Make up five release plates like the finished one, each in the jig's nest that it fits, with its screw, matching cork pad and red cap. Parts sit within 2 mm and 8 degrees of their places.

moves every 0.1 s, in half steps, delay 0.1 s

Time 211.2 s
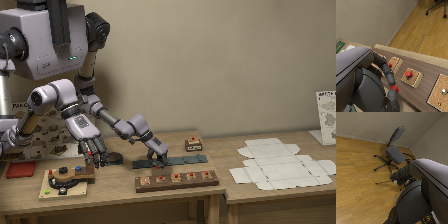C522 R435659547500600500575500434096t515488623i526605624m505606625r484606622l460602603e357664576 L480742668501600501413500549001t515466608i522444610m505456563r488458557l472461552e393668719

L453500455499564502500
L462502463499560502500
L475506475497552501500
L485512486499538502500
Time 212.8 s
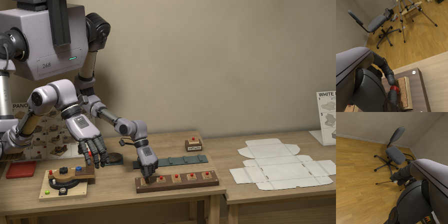C522 R435659547500600500575500434096t515488623i526605624m505606625r484606622l460602603e357664576 L469748658500600500454500589001t516466609i522444610m505456566r488459559l473461554e396669718

hold
hold
hold
L500504500
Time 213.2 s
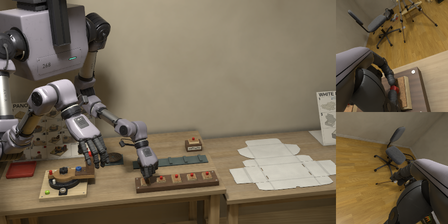C522 R435659547500600500575500434096t515488623i526605624m505606625r484606622l460602603e357664576 L469748658500600500454500589001t516466609i522444610m505456566r488459559l473461554e396669718

L500506500
L500508500
L500508500
hold
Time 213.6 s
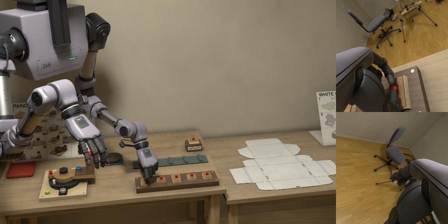C522 R435659547500600500575500434096t515488623i526605624m505606625r484606622l460602603e357664576 L469749658500600500454500589001t516466608i522444609m505456566r488459559l473461554e396669718

Lt501496498
L499500502t501495498r500500499l500500499
L499496502i500505498m500499499r500499498l500499499
L500494500t501494497m500499498l500499498
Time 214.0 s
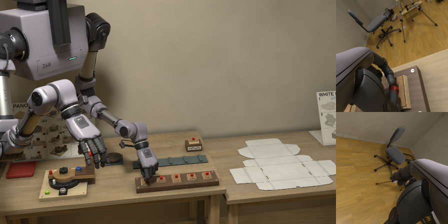C522 R435659547500600500575500434096t515488623i526605624m505606625r484606622l460602603e357664576 L469749658500600500454500589001t516466609i522444610m505456566r488458558l473461553e396669718

Li500506497m500499498r500499498
Lm500500498
hold
hold
L498502499
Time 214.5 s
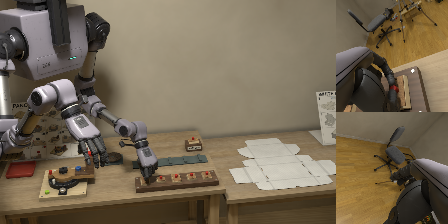C522 R435659547500600500575500434096t515488623i526605624m505606625r484606622l460602603e357664576 L469749658500600500454500589001t516466608i522444610m505455563r488457556l472460552e396669718

L498504499t501495498i500504498
Lt500498499i500502499
Lt500501500i500499500
hold
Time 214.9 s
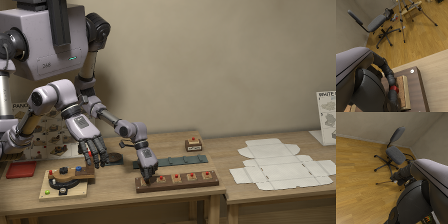C522 R435659547500600500575500434096t515488623i526605624m505606625r484606622l460602603e357664576 L469749657500600500454500589001t515466608i522444610m505455563r488457556l472460552e396669718

Lt500502500i500498500
hold
Lt500503500i500496500m500500501r500500501l500500501
Lt500504500i500494500m500501505r500502505l500501504
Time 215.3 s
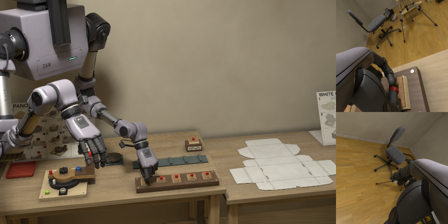C522 R435659547500600500575500434096t515488623i526605624m505606625r484606622l460602603e357664576 L469749657500600500454500589004t515468608i522442610m505455563r488457556l472460552e396669718

Lt500502500m500502507r500503506l501502505
Lm500501507r500502506l500502505
L500498500m500500506r500501505l500501504
L500490500
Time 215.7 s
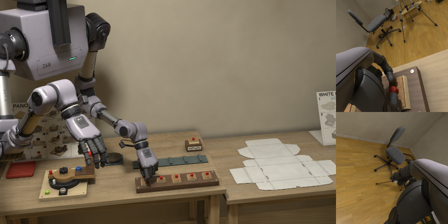C522 R435659547500600500575500434096t515488623i526605624m505606625r484606622l460602603e357664576 L469749657500600500454500589009t515471608i522437610m505457571r489460563l473462557e396669718

L499480502r500500502
L499464502m500500501
L500448500t500501500i500499500
L501430498t500505500i500495500
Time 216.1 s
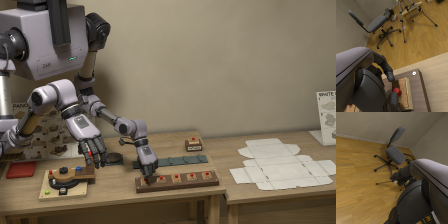C522 R435659547500600500575500434096t515488623i526605624m505606625r484606622l460602603e357664576 L469743658500600500454500589009t515471608i522437610m505457574r489460566l473462559e394668719

L503416499t500509502i501492500
L502412501t501509499i501490499
L502416501t500511502i501490501
L500446500t500511505i501489506
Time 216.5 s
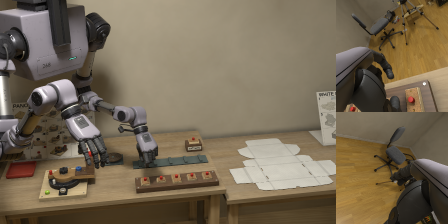C522 R435659547500600500575500434096t515488623i526605624m505606625r484606622l460602603e357664576 L469726658501600500454501589023t516480609i523427610m505457574r489460566l473462559e390667720

Lt500512511i501489511
Lt500509512i501491512
hold
Lt500502503i500498503
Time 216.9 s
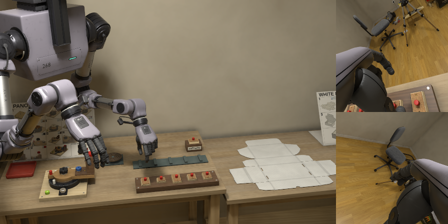C522 R435659547500600500575500434096t515488623i526605624m505606625r484606622l460602603e357664576 L469721658500600500454500589044t515494621i524412623m505457574r489460566l473462559e390667720

hold
Lt500501500
hold
hold
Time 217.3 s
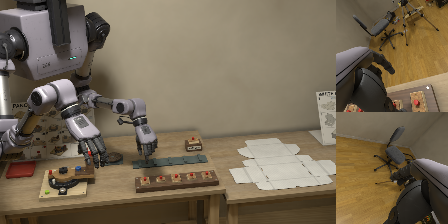C522 R435659547500600500575500434096t515488623i526605624m505606625r484606622l460602603e357664576 L469721658500600500454500589045t515495623i524412624m505457574r489460566l473462559e390667720

hold
hold
hold
hold
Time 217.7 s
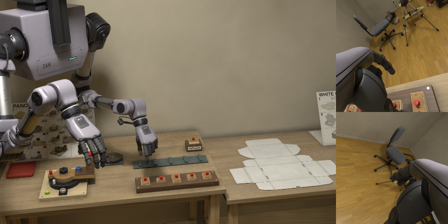C522 R435659547500600500575500434096t515488623i526605624m505606625r484606622l460602603e357664576 L469721658500600500454500589046t515495623i524412624m505457574r489460566l473462559e390667720

hold
hold
hold
hold
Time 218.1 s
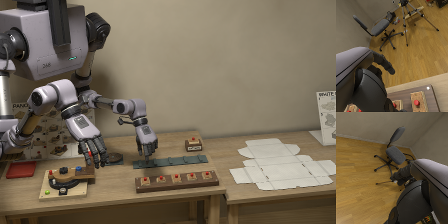C522 R435659547500600500575500434096t515488623i526605624m505606625r484606622l460602603e357664576 L469721658500600500454500589046t515495623i524412624m505457574r489460566l473462559e390667720

done
